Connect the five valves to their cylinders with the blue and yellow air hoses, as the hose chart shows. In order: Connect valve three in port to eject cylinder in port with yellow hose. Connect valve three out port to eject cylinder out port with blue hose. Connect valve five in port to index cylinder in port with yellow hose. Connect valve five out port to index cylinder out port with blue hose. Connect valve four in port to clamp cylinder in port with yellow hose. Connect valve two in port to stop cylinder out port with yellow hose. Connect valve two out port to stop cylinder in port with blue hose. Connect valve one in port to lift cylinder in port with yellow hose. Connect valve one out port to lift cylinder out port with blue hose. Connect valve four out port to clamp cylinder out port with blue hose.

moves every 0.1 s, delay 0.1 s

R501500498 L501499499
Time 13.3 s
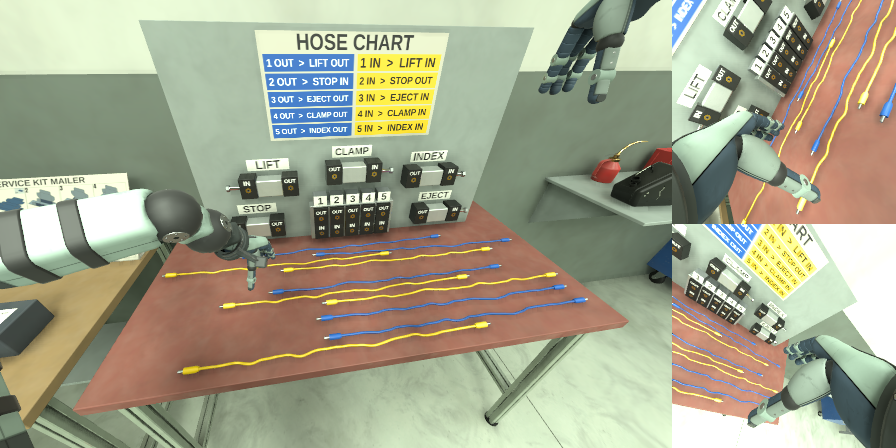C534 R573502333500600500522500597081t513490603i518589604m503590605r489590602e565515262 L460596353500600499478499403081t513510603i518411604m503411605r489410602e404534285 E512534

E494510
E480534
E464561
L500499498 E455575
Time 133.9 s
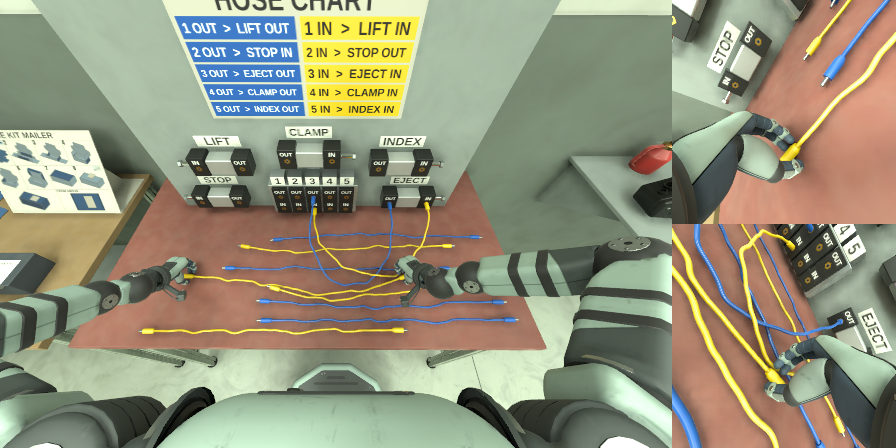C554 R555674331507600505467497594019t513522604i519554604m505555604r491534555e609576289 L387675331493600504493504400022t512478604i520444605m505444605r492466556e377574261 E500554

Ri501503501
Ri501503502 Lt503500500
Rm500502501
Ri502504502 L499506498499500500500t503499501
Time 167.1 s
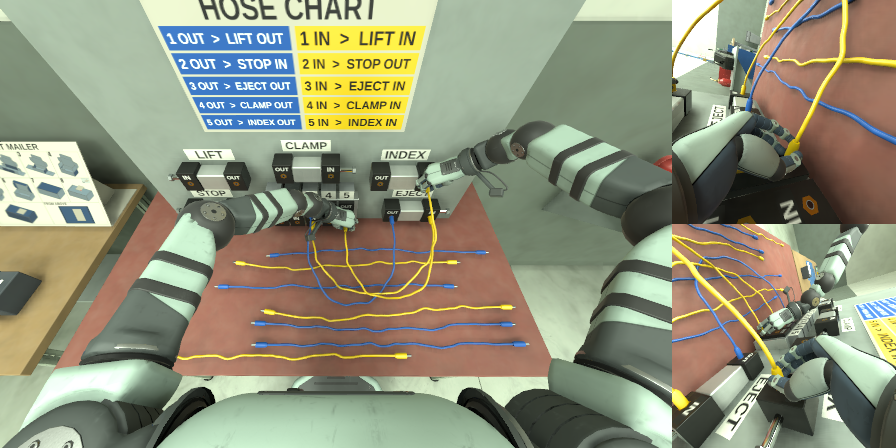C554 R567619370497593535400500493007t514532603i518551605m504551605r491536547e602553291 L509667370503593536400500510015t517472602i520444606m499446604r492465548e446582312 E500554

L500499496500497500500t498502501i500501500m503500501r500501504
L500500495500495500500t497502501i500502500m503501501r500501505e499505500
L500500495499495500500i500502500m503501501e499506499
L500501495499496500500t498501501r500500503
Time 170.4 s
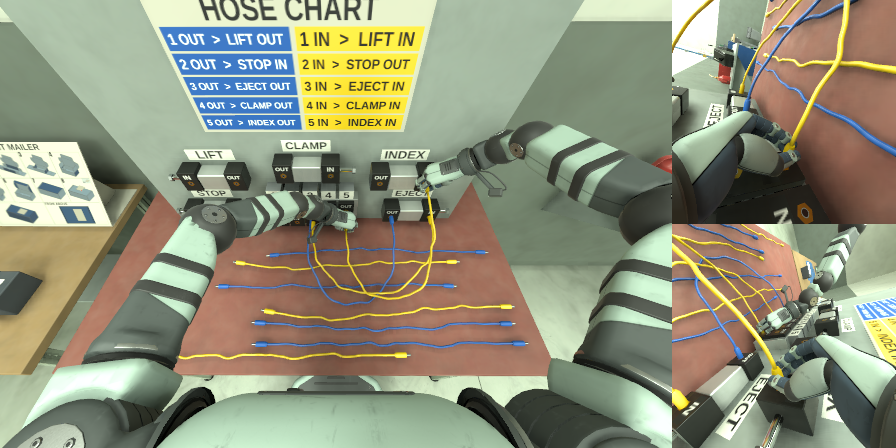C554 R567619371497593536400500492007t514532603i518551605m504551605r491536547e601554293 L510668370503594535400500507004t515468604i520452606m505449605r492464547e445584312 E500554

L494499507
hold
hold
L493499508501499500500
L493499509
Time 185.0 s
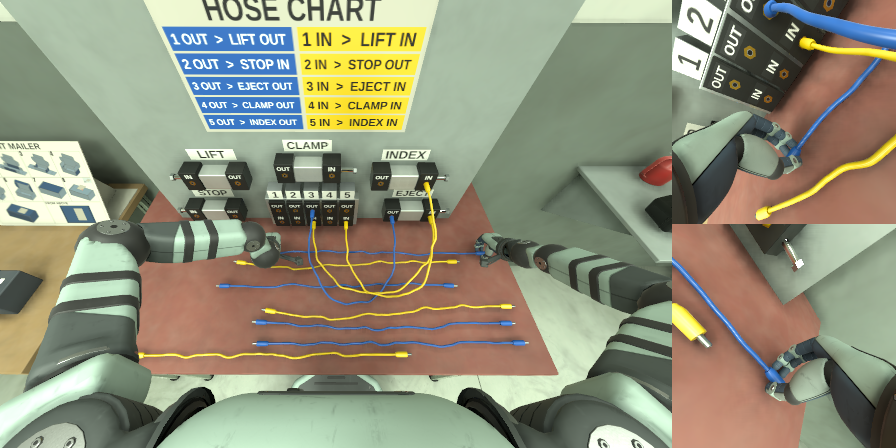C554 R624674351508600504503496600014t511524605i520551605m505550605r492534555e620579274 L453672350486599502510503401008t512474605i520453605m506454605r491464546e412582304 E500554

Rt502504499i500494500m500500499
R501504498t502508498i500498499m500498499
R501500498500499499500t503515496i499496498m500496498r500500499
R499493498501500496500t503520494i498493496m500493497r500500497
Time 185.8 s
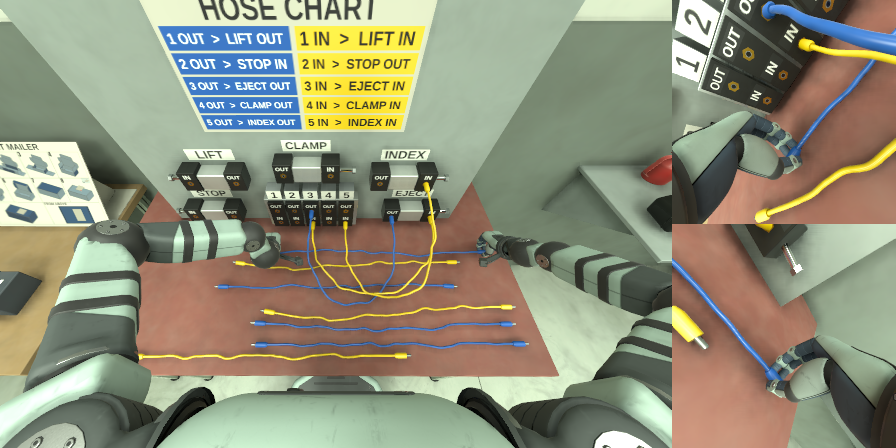C554 R623671350514599504502496600009t512526605i520548605m505548605r492534552e620576271 L452672349486599501510503401008t512474605i520453605m506454605r491464546e411582302 E500554

hold
R499499499t502518494r500500498
hold
R498494497500500497500t502523491i498489496m500490495r500501498 L500496497500500502500t501478492i499508497m499513493
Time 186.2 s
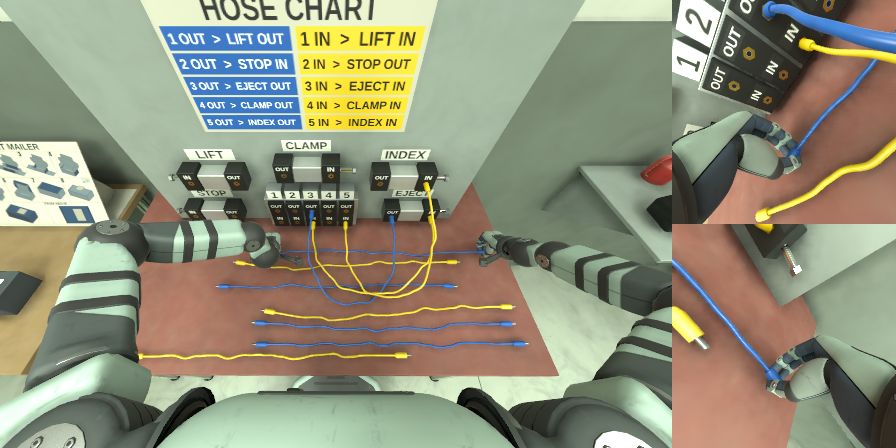C554 R623671350513599504502496600009t512526605i520548605m505547605r492534550e620576271 L452672349486599501510503401008t512474605i519453605m506454605r491464546e411582302 E500554

R495488494500500494500t502524491 L502489496499500505500t501477491i498509496
R493480491500500490500t502524490 L506481494499500509500t502476491m500513492
R492474488500500487500i498489495m498489494r500501499 L509475492498500513500t503475490i498510496m504509495e534490518
R491469486500500485500 L511469491498500515500e548478521
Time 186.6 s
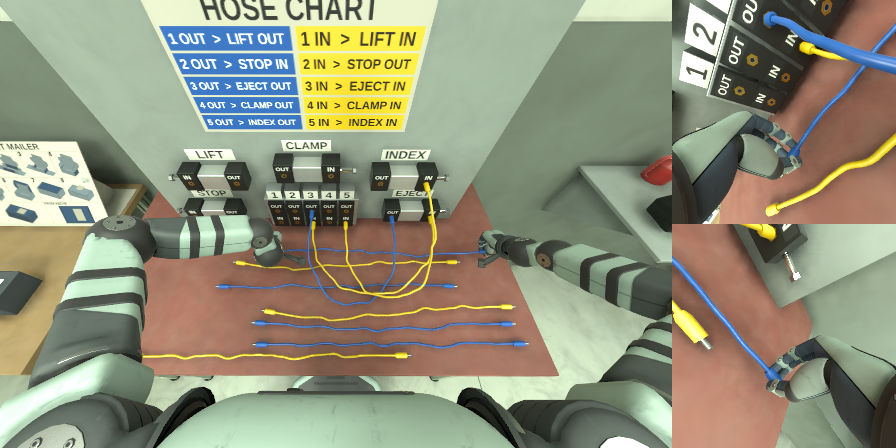C554 R622666348522597503501496600008t511527605i519547605m507548605r492535548e622573268 L454668348478598500510503401007t512474605i519453605m503455604r491464546e416581305 E500554

R489464485500500484500 L512463491498500516500e563453523
R489459487500500485500 L509457492499500516500e565437513
R491455489500500487500 L505452494499499514500e554439501
R493454492499500492500 L502453495499499509500e537445492
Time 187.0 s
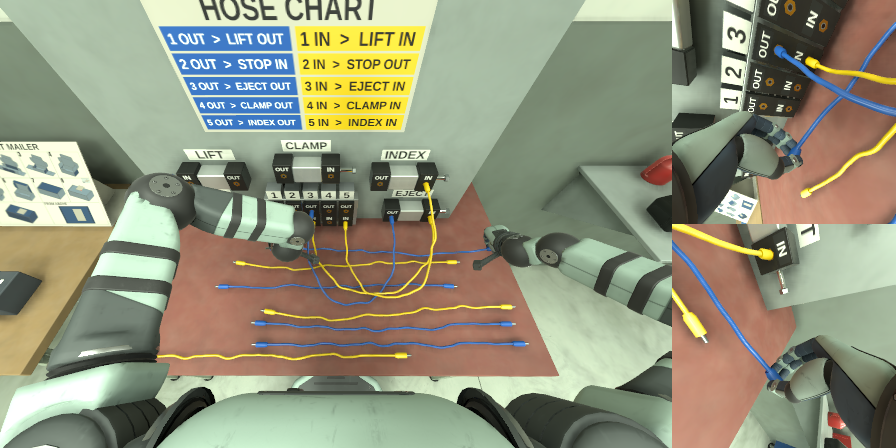C554 R618651342544590504501496600008t510527605i519547605m505548605r492536547e624569261 L458652345457590499508503400007t513474605i519453605m507454605r491464546e439563312 E500554

R495456496499500496500 L500456496e520450487
R496464499 L499463498e512460486
R497474499 L500473499e509471488
R499484499 L500483499500500501500e506483492
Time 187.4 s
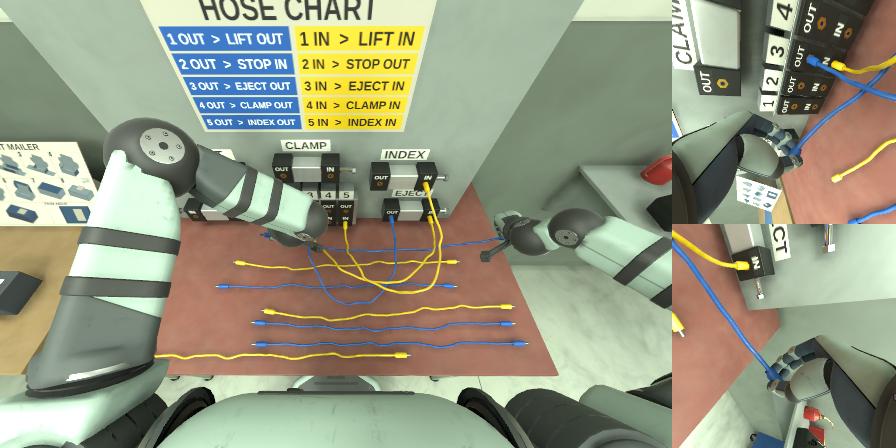C554 R616632341551586503500496600008t511527605i519547605m505548605r492536547e625565259 L459633344450587498509503400007t513474605i519453605m507454605r491464546e450541308 E500554

R500493499 Le504494497
L500498499
hold
hold
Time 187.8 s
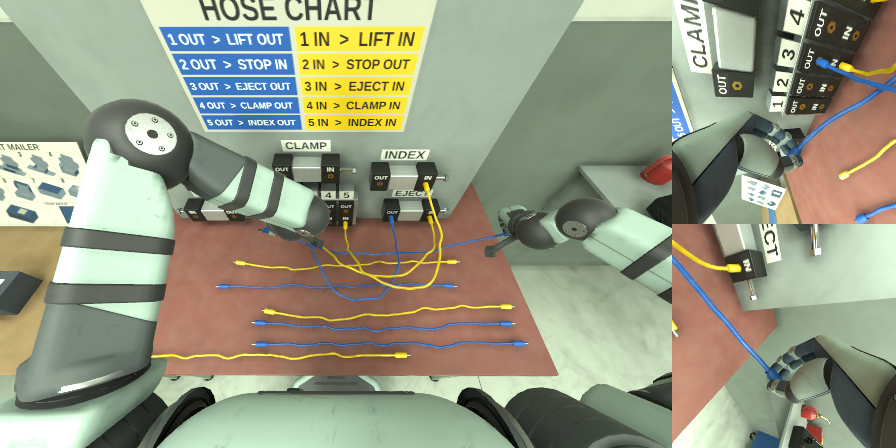C554 R616629340550586503500497600008t511527605i519547605m505548605r492536547e624564259 L459629344449586498509503400007t513474605i519453605m507454605r491464546e451536305 E500554

hold
R499499499 B496500500
B486500500
B472500500
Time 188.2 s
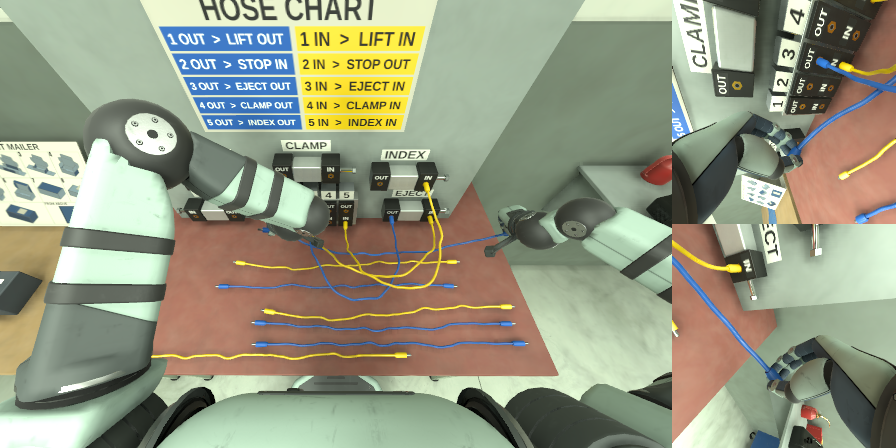C555 R616629340551586503500497600008t511527605i519547605m505548605r492536547e625564258 L459629343449586498509502400007t513474605i519453605m507454605r491464546e452536305 E500554

B460500500
B450500500
B443500500
B441500500
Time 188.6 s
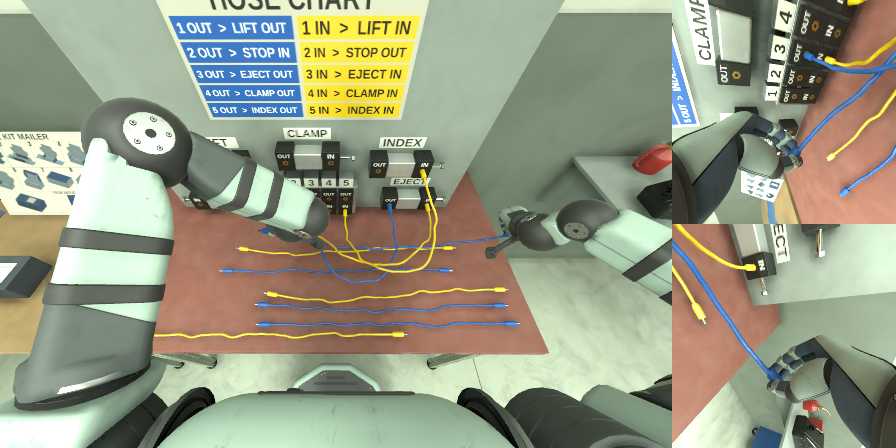C555 R616629339551586503500497600008t511527605i519547605m505548605r492536547e625564257 L459629342449586498509503400007t513474605i519453605m507454605r491464546e451536304 E500554

B442501500
B446501499
B453500499
B464500500
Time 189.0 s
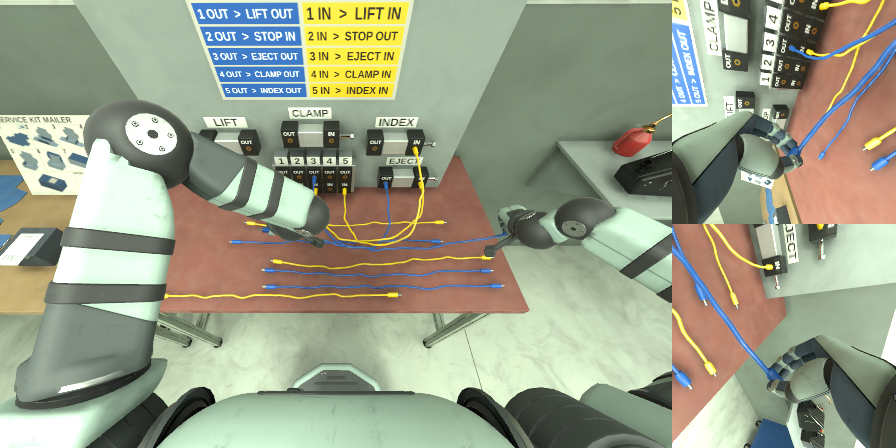C554 R616629341551586503500497600008t511527605i519547605m505548605r492536547e624564260 L459629344449586498509503400007t513474605i519453605m507454605r491464546e451536306 E500554

B476500500
B490500500
hold
hold
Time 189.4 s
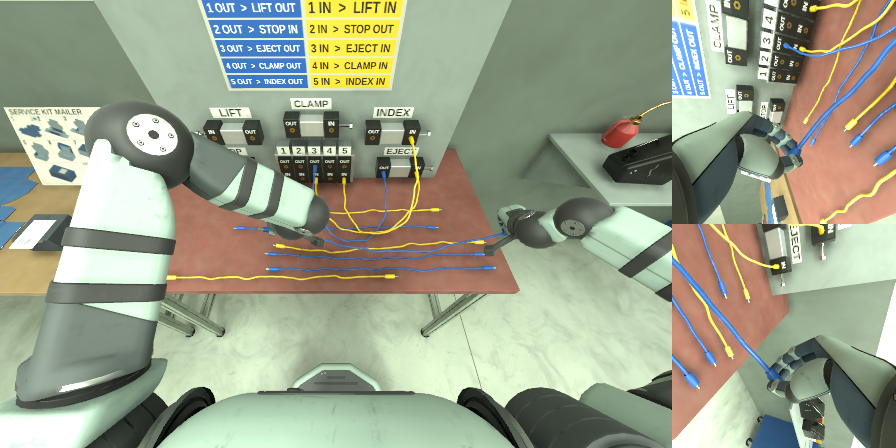C554 R616628342551586503500496600008t510527605i519547605m505548605r492536547e624564262 L459629345449586498509503400007t513474605i519453605m507454605r491464546e451537308 E500554

hold
hold
hold
hold
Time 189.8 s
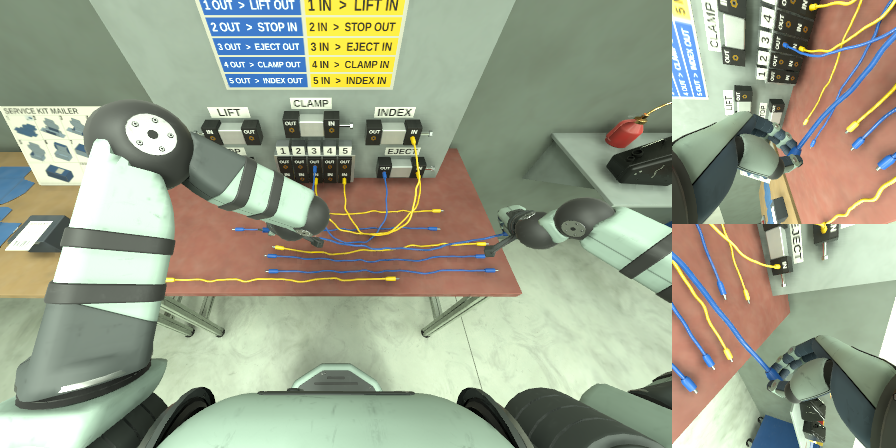C555 R616629340551586502500497600008t511527605i519547605m505548605r492536547e625564258 L459629343449586498509502400007t513474605i519453605m507454605r491464546e451536304 E500554

hold
hold
hold
hold
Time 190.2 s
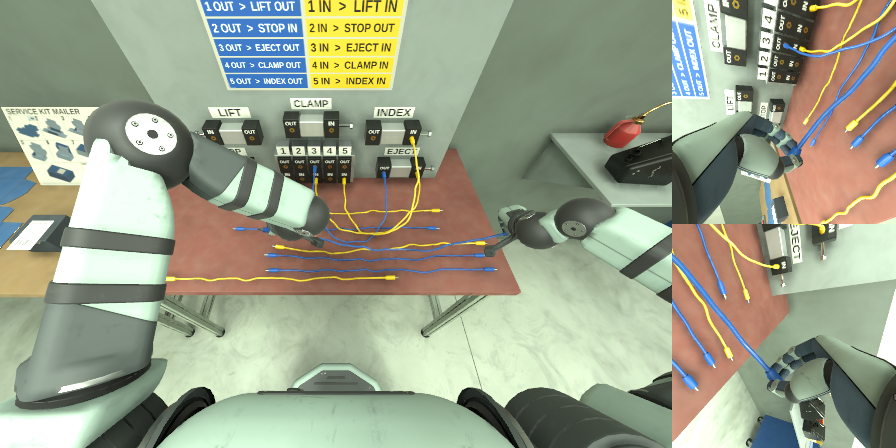C554 R616629341551586503500497600008t511527605i519547605m505548605r492536547e624564259 L459629344449586498509503400007t513474605i519453605m507454605r491464546e451536305 E500554

Rt502523491i499490496m500488493
hold
hold
hold
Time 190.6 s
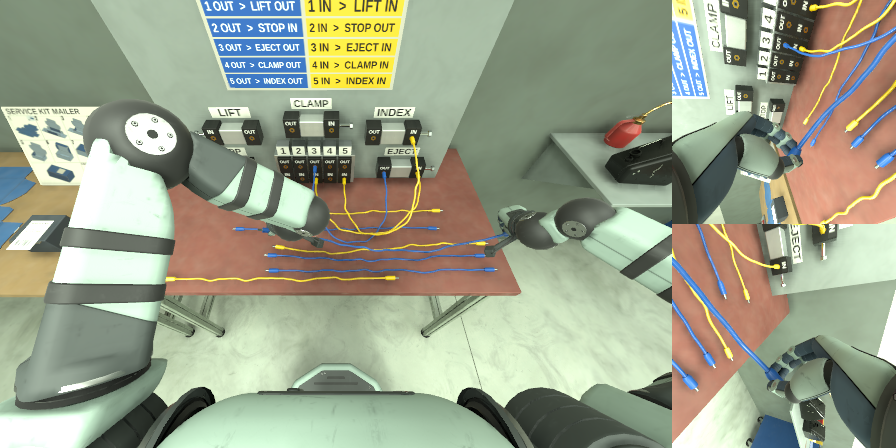C554 R616629341551586503500497600008t510527605i521547605m507548605r492536547e625564259 L459629344449586498509503400007t513474605i519453605m507454605r491464546e451536305 E500554

hold
hold
hold
R489497497500496500500t504523491i497492497m497486493 L505497495500504500500e506495497
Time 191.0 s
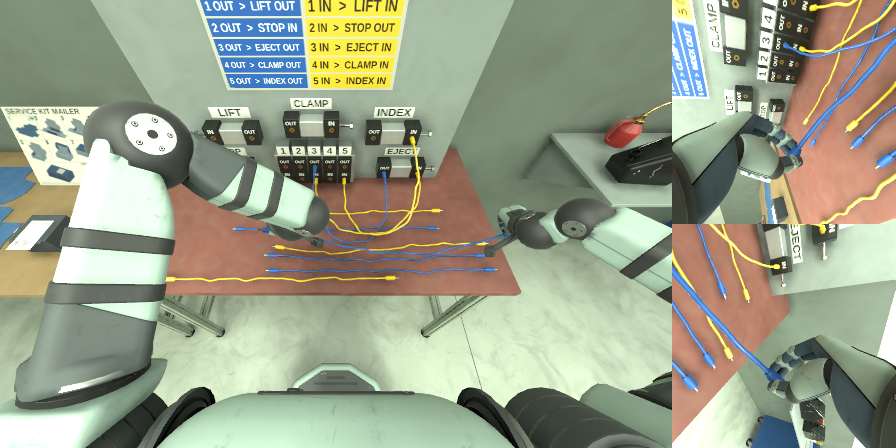C554 R616629341551586503500497600008t510527605i521546605m507548605r492536547e625564259 L459629344449586498509503400007t513474605i519453605m507454605r491464546e451536305 E500554

R479494496500491500500 L512495491500507500500e514487492
R470492495500487500500 L517493486500510500500e521481487
R463492494499484501500 L521492483499513499500e517482487
R459491493499483501500 L523492483499515499500
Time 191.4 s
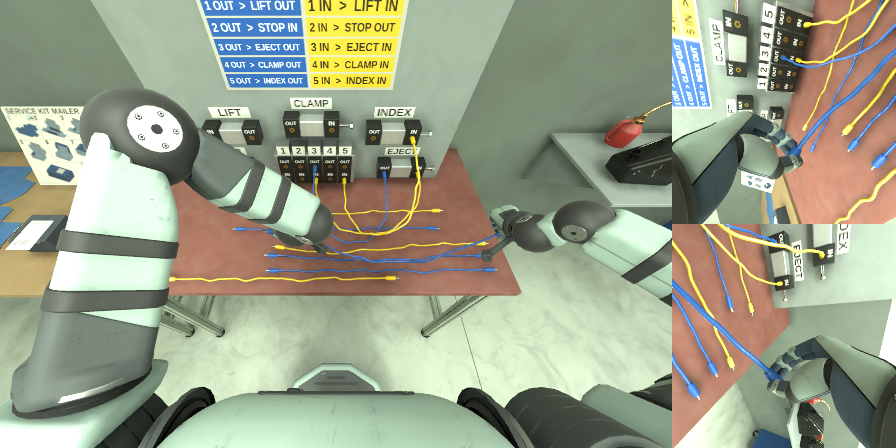C554 R608627340550586509488497599008t510527605i520547605m508548605r492536547e625563258 L464627341449586503499503400007t513474605i519453605m507454605r491464546e457531302 E500554

R457491494499482500500 L523492484499515499500
R456491495499482500500t505523491 L523492484499515500500
R457491494499482501500 L524492483499515500500
R459491493498482501500 L524491483499515499500
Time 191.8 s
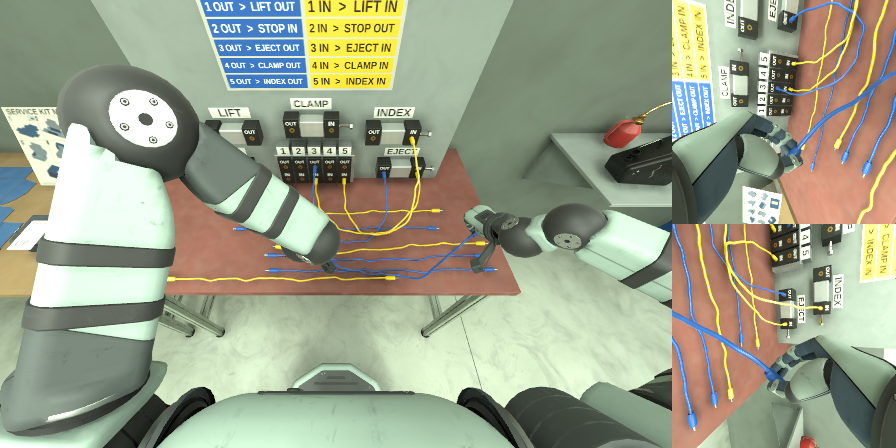C554 R590624338546587520462498592008t510527605i520547605m508548605r492536547e624561261 L475624334452587513476501403007t513474605i519453605m507454605r491464546e461525297 E500554

R460491493499482501500 L524491483499516499500
R462491494499482501500 L522492483499516499500
R465492495499481500500 L520493485499516499500
R468493496499481500500 L517493487499515499500
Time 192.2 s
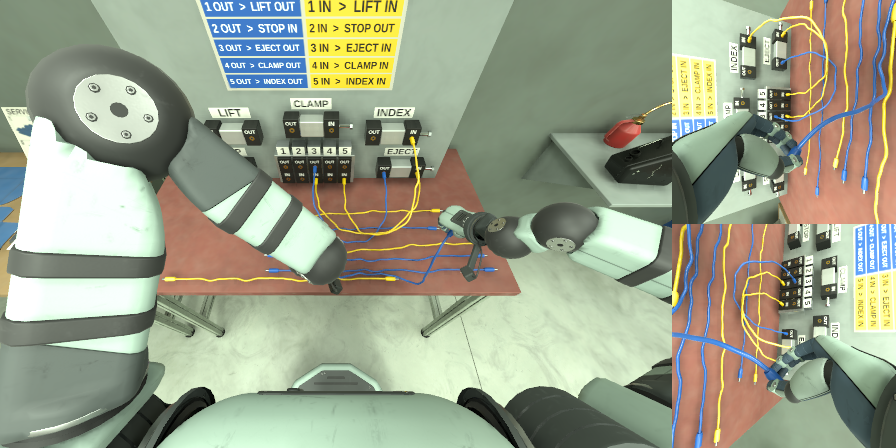C554 R572620336538588530438500578008t511527605i520547605m508548605r492536547e622558264 L486620327457587523453500412007t513474605i519453605m507454605r491464546e462521294 E500554

R472494496499482501500 L514494488500514500500
R476495496499484501500 L513495490500514500500
R479495496499485501500t505524491m497486492e498502505 L512495491499513499500e485501503
R483496497499488501500 L509496492499510499500
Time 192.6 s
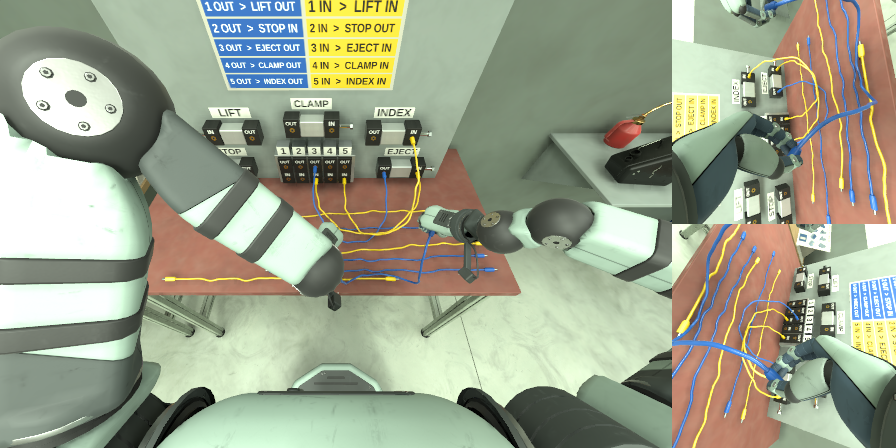C554 R559618335528588538419500558008t511527605i520547605m508548605r492536547e621557267 L493618323463587531435500424007t513474605i519453605m507454605r491464546e460519292 E500554

R488497498499492500500m499487493 L505498494499507500500
R493498498500496500500i498490496m504493497 L502498497500504500500
L500499498
Rt501525490
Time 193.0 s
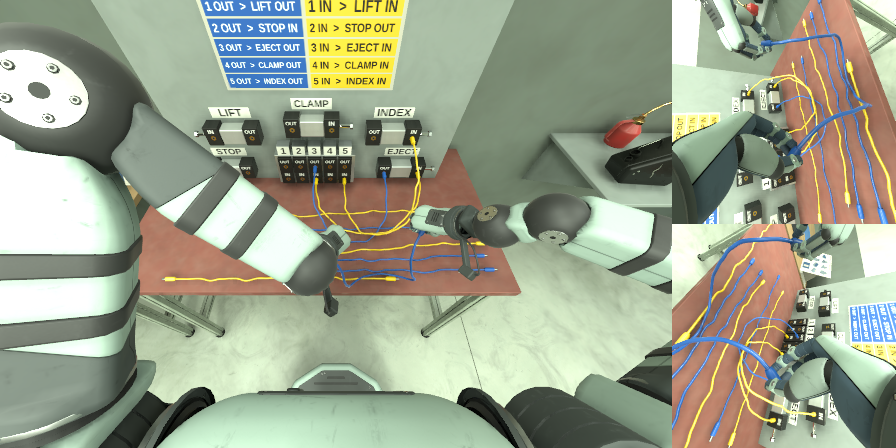C554 R554616335522589541412501547008t513526605i520548605m502545603r492536547e621557268 L497616321467588535426499433007t513474605i519453605m507454605r491464546e456519293 E500554

Rm500489494 Lt502476490m497512494
hold
hold
hold
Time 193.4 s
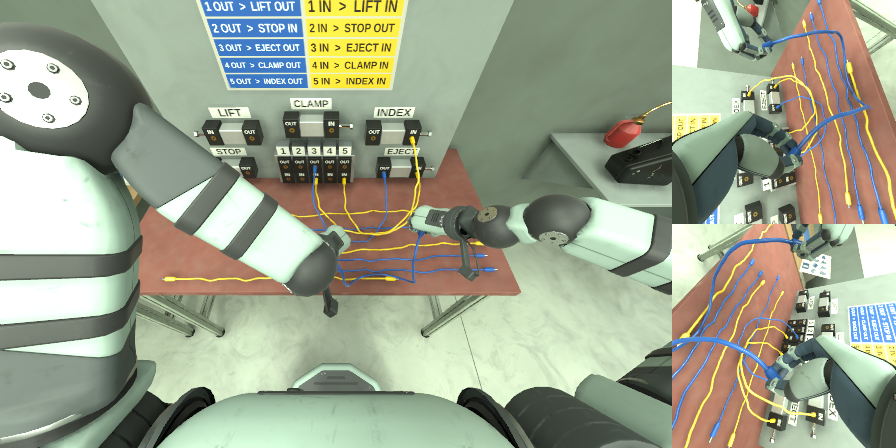C554 R554617335522589541412500547008t513527605i520548605m507547604r492536547e621557268 L497616321468588535426499433007t513474605i519453605m508454605r491464546e456519293 E500554

Rt500524490m497488493 L498500498
R499500498
hold
hold
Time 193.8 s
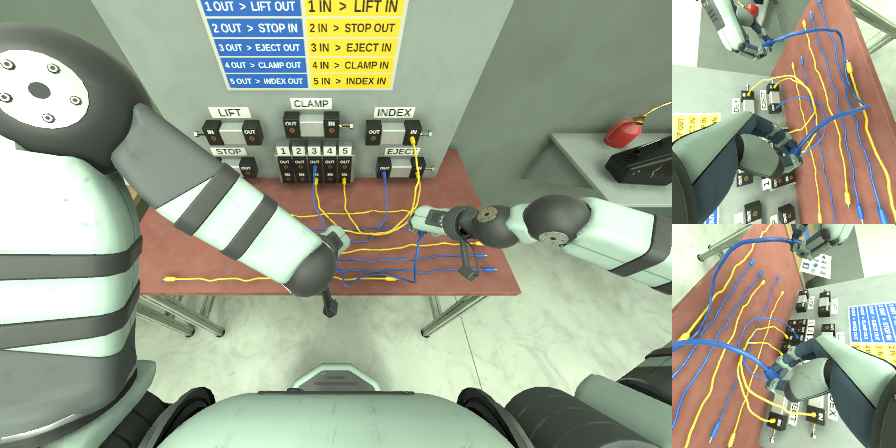C554 R554617335522589541412500547008t512526605i520547605m508547604r492536547e621557268 L496617320468588535426499432007t513474605i520453605m508454605r491464546e456519293 E500554

Ri499492497m496487493
hold
B503500500
B512500500
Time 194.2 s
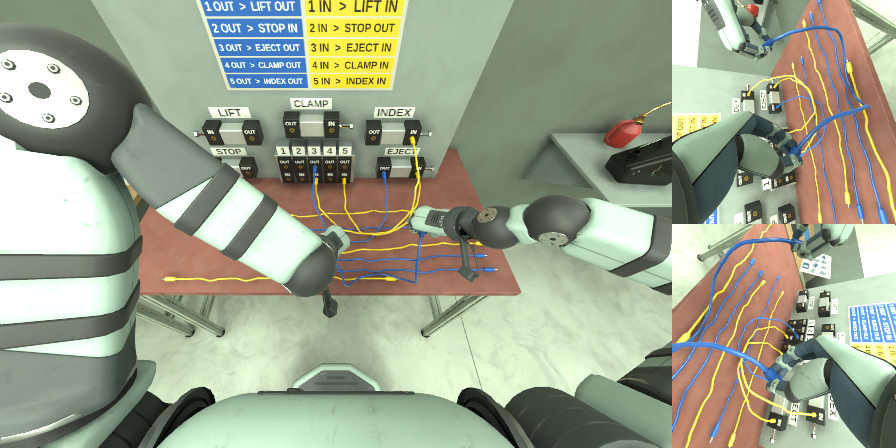C554 R554617335522589541412500547008t511526605i520546605m508547604r492536547e621557268 L496617320468588535426499432007t513473605i520453605m508454605r491464546e456519293 E500554

Ri498494498 B522500500
B532500500
B540500500
B545500500
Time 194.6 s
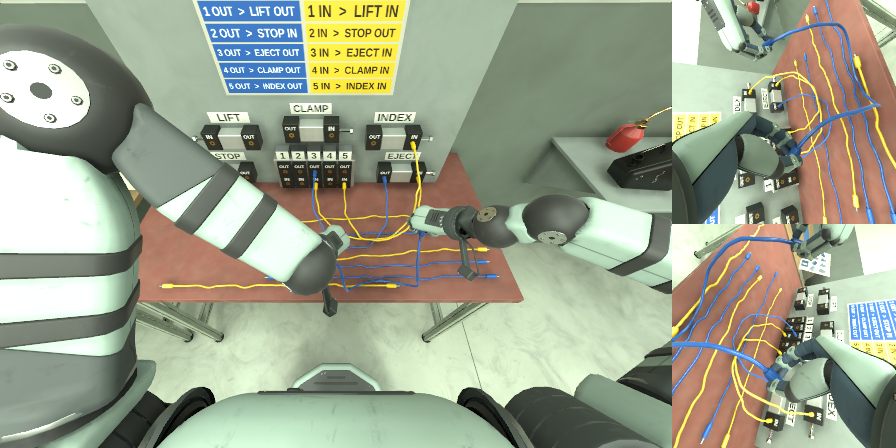C554 R554617336522589541412500547008t511526605i520547605m508547604r492536547e621557270 L496616322468588535426500433007t513473605i520453605m508454605r491464546e456519295 E500554

B548500500
B549500500
Rt503524490 B548499500
B543499500
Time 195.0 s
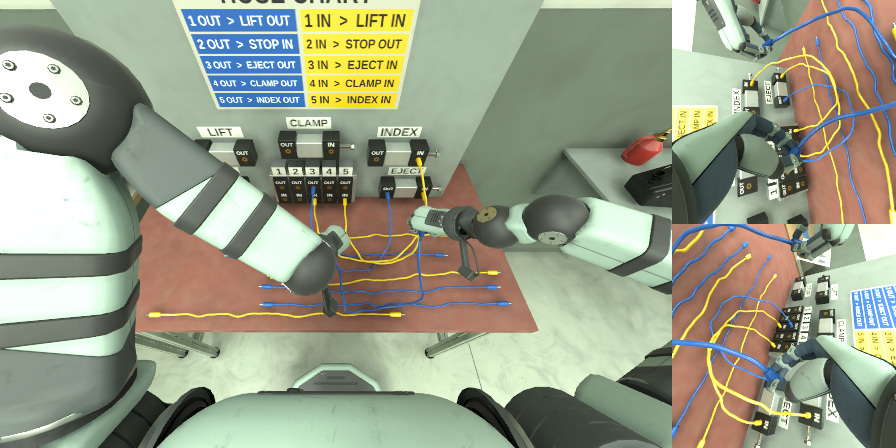C554 R554617335522589540412500547008t511526605i520547605m508547604r492536547e621557267 L496617320468588534426499432007t513473605i520453605m508454605r491464546e456519292 E500554

B537500500
R499498497 B529500500
B519500500
B508500500
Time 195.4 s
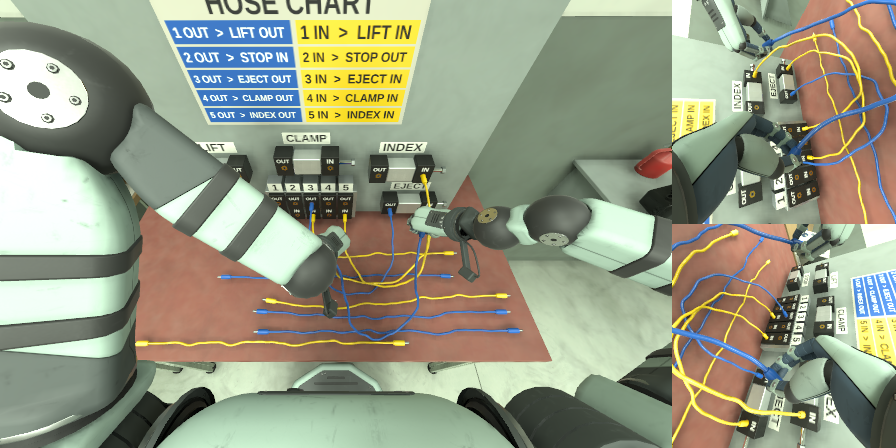C555 R554617334522589540412500547008t512526605i520547605m508547604r492536547e621557266 L496617320468588534426499432007t513473605i520453605m508454605r491464546e456518291 E500554

hold
hold
hold
hold
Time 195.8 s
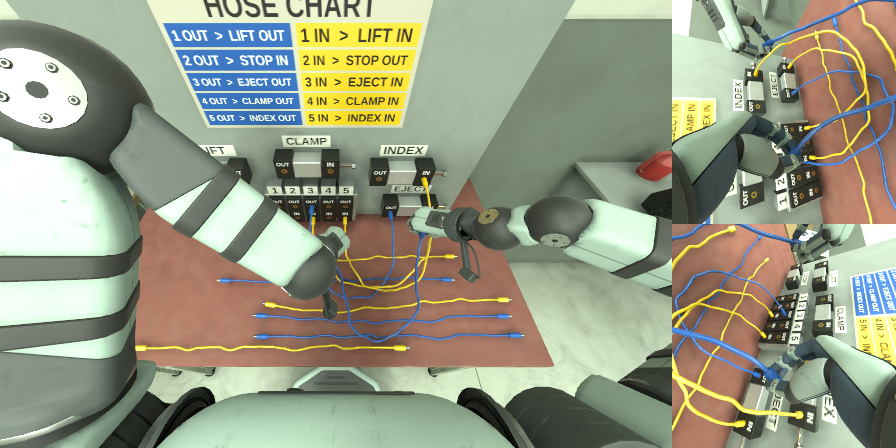C554 R554616334522589541412500547008t512526605i520547605m508547604r492536547e621557268 L496616320468588535426500433007t513473605i520453605m508454605r491464546e456518293 E500554

hold
hold
hold
hold
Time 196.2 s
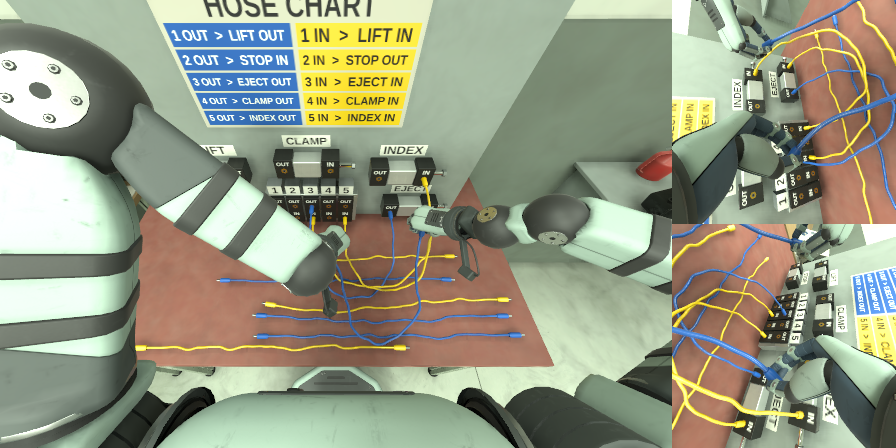C554 R554617335522589540412500547008t512526605i520547605m508547604r492536547e621557267 L496617320468588534426499432007t513473605i520453605m508454605r491464546e456519292 E500554

L499499498
hold
hold
R496499501500498500500 L500503502500502500500
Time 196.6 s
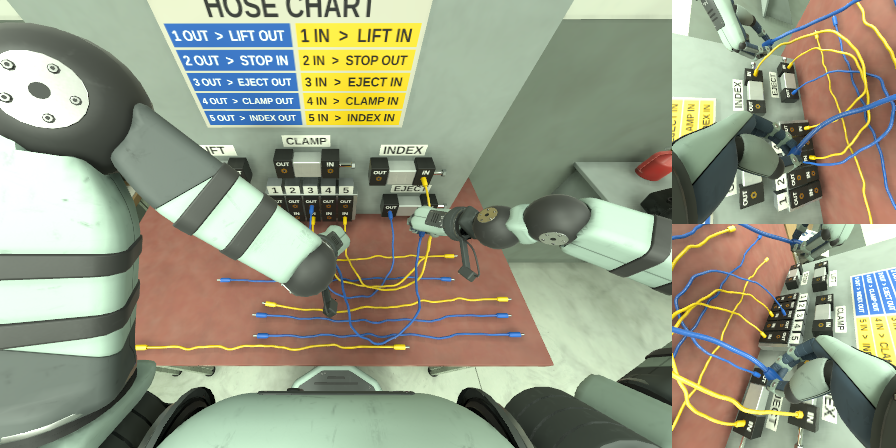C554 R554617335522589541412500547008t512526605i520547605m508547604r492536547e621557268 L496617321468588535426499433007t513473605i520453605m508454605r491464546e456519293 E500554

R493497502500496500500 L502507506500506500500t503476491i498509496m496513493
R489496504500493500500 L505512510499511499500
R485494506499491500500 L507517514499515499500
R482493507499490500500 L507520517499517499500
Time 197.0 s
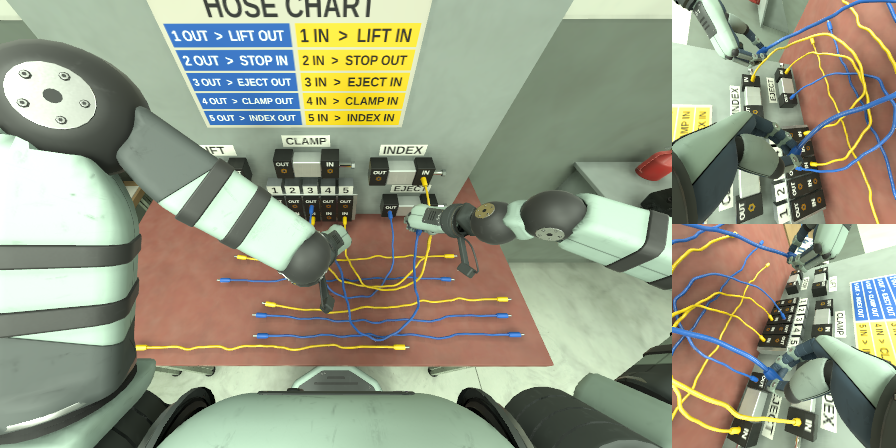C554 R551616336519589542409500541008t512526605i520547605m508547604r492536547e619556270 L498620324471588537420499440007t514474605i519453605m508454605r491464546e451523297 E500554

R482493507500489500500 L508520518499518499500
R482494507499489501500 L509520518499518500500
R483494507499489501500 L509520518500519500500
R484494508499489500500t504524491i499493497 L509521519499519499500
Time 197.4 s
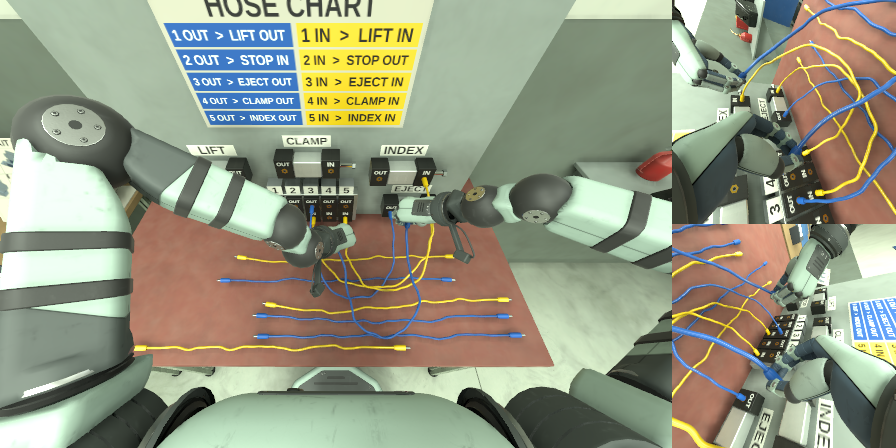C554 R544613340512589543403500526008t512526605i520547605m508547604r492536547e617554275 L503629332482589541407499463007t514474605i519453605m508455605r491464546e438536304 E500554

R483495509498489500500 L509521520499519499500
R482498513497489501500 L508524524497518499500
R483502518495489501500 L508528529494517499500t501475490
R489510525491492501500 L506527533491513499500
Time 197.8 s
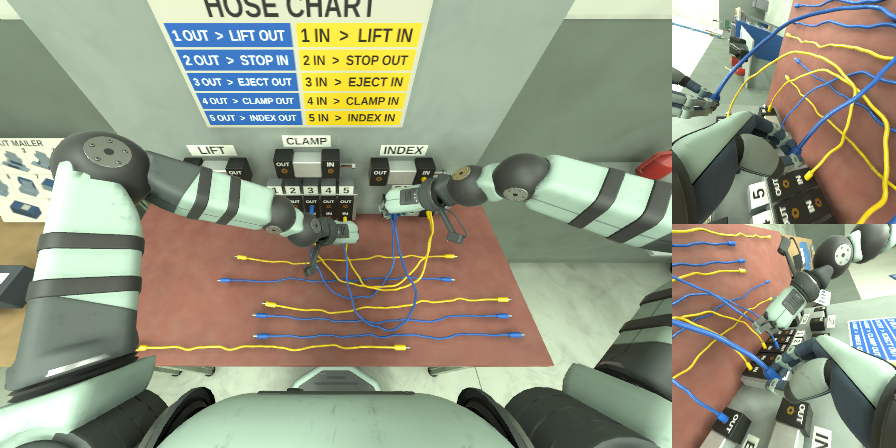C554 R536612345504591542400500509008t513526605i521547605m508547604r492536547e611551282 L508640342495591542401499490007t514474605i519453605m507455605r491464546e433548309 E500554

R495517532488497500500 L503524536488506499500e515533509
R498514531489499500500 L501516532488501499500e516528507
R499506525492500500500 L499506525491500499500
R499500514496501500500 L499499515496500500500
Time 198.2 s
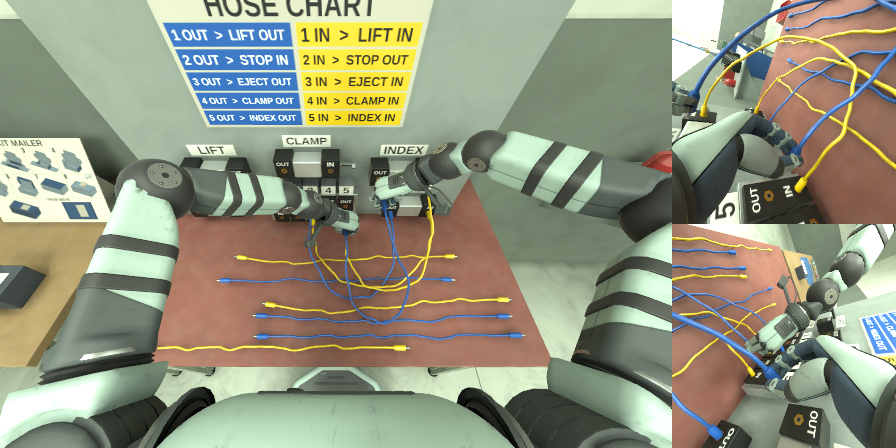C555 R533618358500597525400500501008t513526605i521547605m508547604r492536547e596552295 L510651357501597525400500502007t514474605i519453605m507455605r491464546e441562312 E500554

hold
R500498498 L500498498500499500500
Lt500476490
R500499500500500500500 L499500500
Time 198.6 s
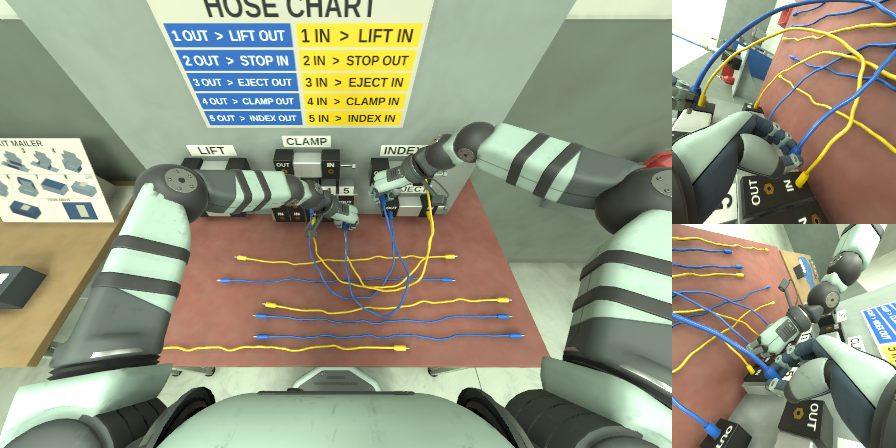C554 R533618361500597523400500502008t513526605i521547605m508547604r492536547e595552297 L510651360500597523400500502007t514474605i519453605m507455605r491464546e442562312 E500554

hold
Rt501525490
hold
hold
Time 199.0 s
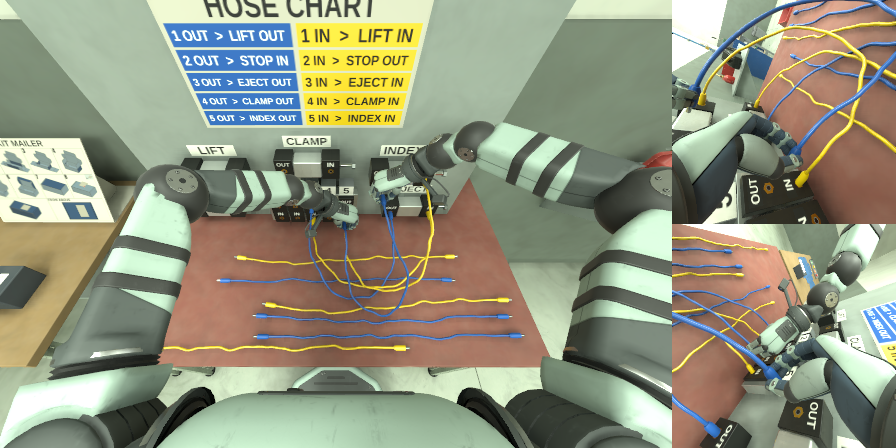C554 R534618361500597523400500502008t513526605i521547605m508547604r492536547e595552297 L510651360500597523400500501007t514474605i519453605m507455605r491464546e442563312 E500554

R499499498
hold
hold
Li499508497
hold
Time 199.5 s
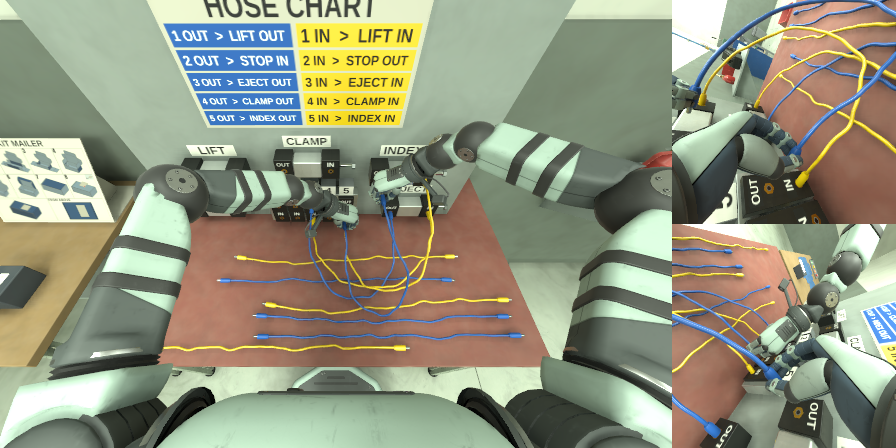C554 R534618361500597523400500502008t513526605i521547605m508547604r492536547e595552297 L510651360500597523400500501007t514474605i519453605m507455605r491464546e442563312 E500554

hold
hold
hold
hold
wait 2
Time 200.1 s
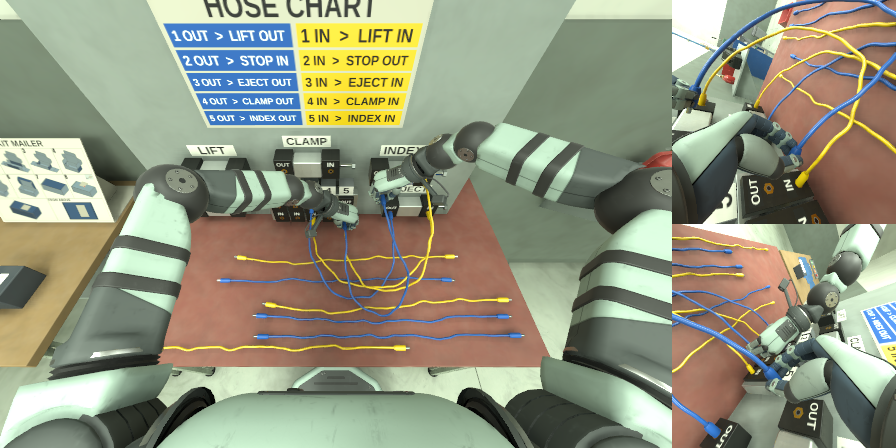C554 R534618361500597523400500502008t513526605i521547605m508547604r492536547e595552297 L510651360500597523400500501007t514474605i520453605m507455605r491464546e442563312 E500554

hold
hold
hold
hold
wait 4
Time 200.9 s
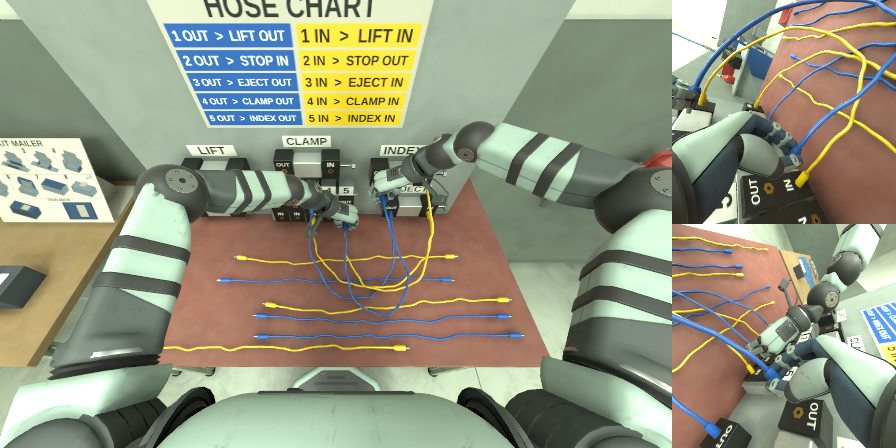C554 R534618361500597523400500502008t513526605i521547605m508547604r492536547e595552297 L510651360500597523400500501007t514474605i520453605m507455605r491464546e442563312 E500554

hold
hold
hold
hold
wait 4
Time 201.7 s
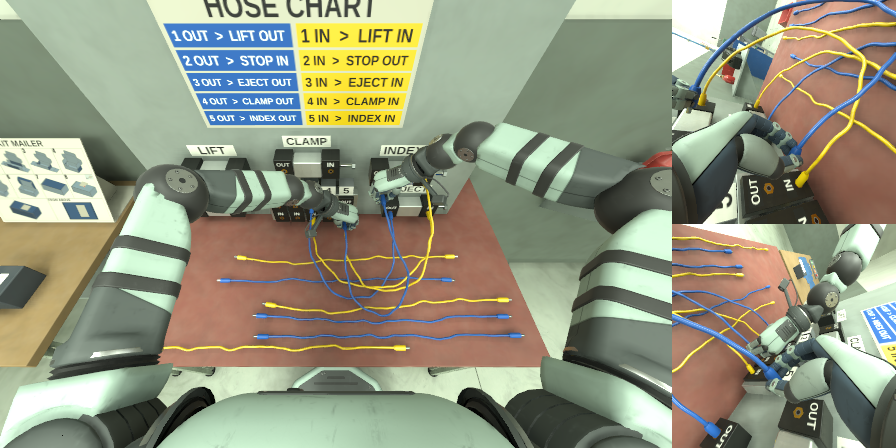C554 R534618361500597523400500502008t513526605i521547605m508547604r492536547e595552297 L510651360500597523400500501007t514474605i520453605m507455605r491464546e442563312 E500554

hold
hold
hold
hold
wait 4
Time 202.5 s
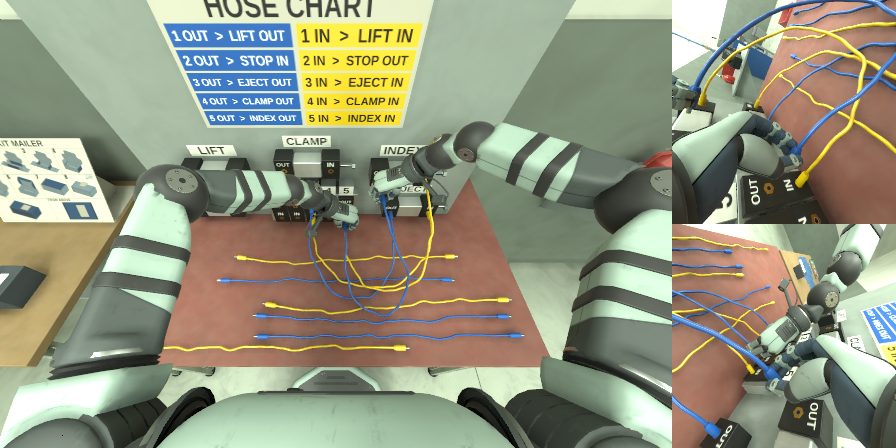C554 R534618361500597523400500502008t513526605i521547605m508547604r492536547e595552297 L510651360500597523400500501007t514474605i520453605m507455605r491464546e442563312 E500554

hold
hold
hold
hold
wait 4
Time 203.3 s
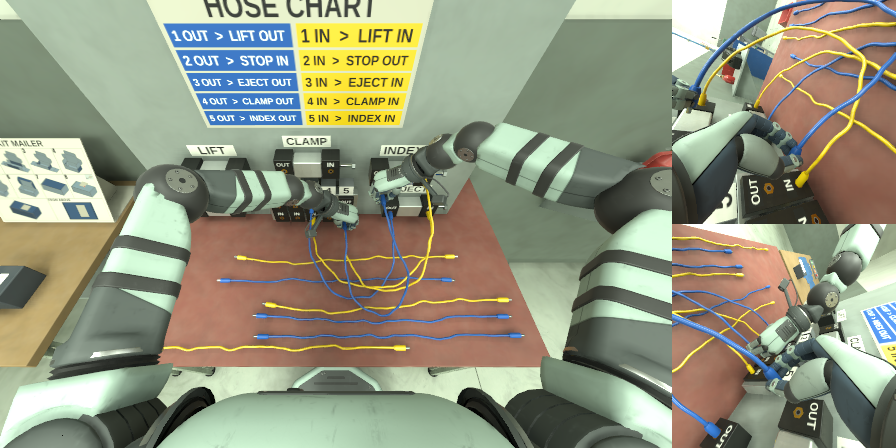C554 R534618361500597523400500502008t513526605i521547605m508547604r492536547e595552297 L510651360500597523400500501007t514474605i520453605m507455605r491464546e442563312 E500554

hold
hold
hold
hold
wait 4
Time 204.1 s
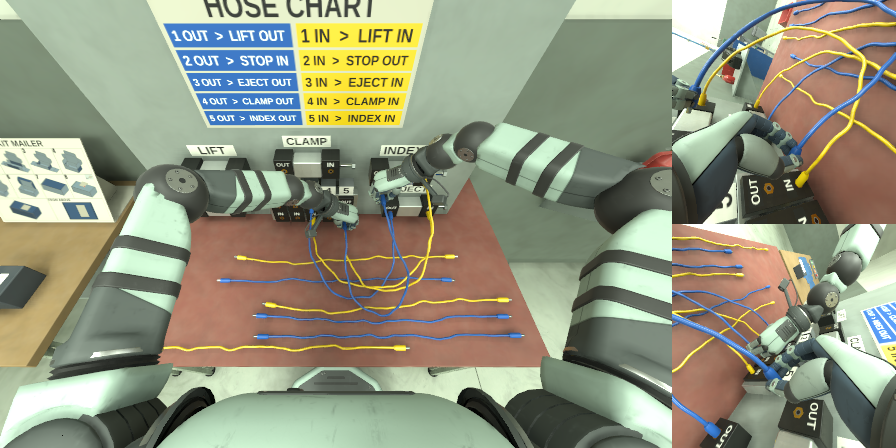C554 R534618361500597523400500502008t513526605i521547605m508547604r492536547e595552297 L510651360500597523400500501007t514474605i520453605m507455605r491464546e442563312 E500554

hold
hold
hold
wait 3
Lt499476490i499507497
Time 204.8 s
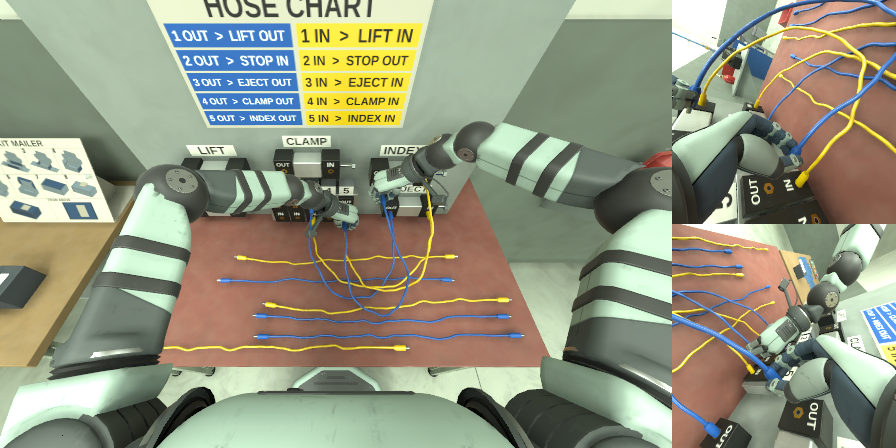C554 R534618361500597523400500502008t513526605i521547605m508547604r492536547e595552297 L510651360500597523400500501007t514474605i520453605m507455605r491464546e442563312 E500554

hold
hold
Rt503525490i498494498m496488494
hold
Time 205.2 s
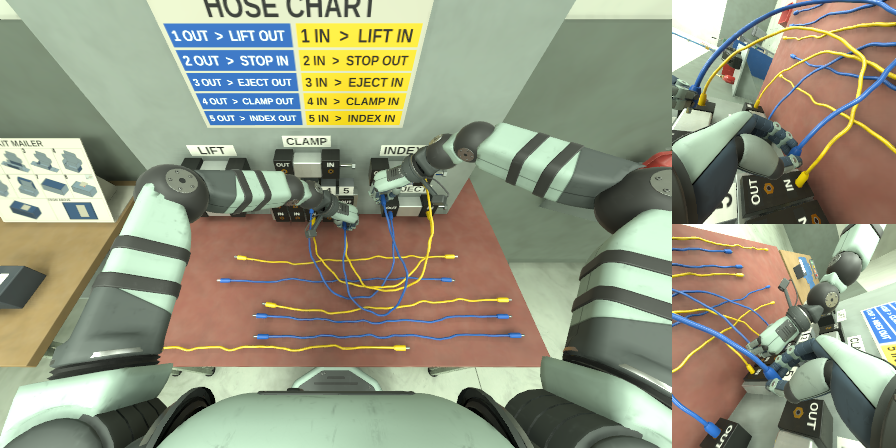C554 R534618361500597523400500502008t513527605i521547605m506547604r492536547e595552297 L510651360500597523400500501007t512474605i521454605m508454605r491464546e442563312 E500554

Ri498493497m498489495
Ri498491496m502493497 Lt502476491i498506498m496514492
hold
hold
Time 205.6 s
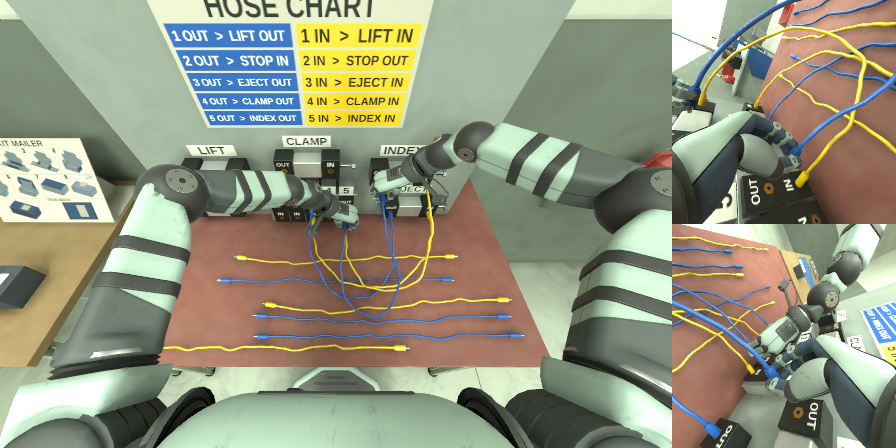C554 R534618361500597523400500502008t513527605i521548605m504547605r492536547e595552297 L510651360500597523400500501007t512474605i520454605m508454605r491464546e442563312 E500554

Rt501523491m500490495
hold
hold
hold
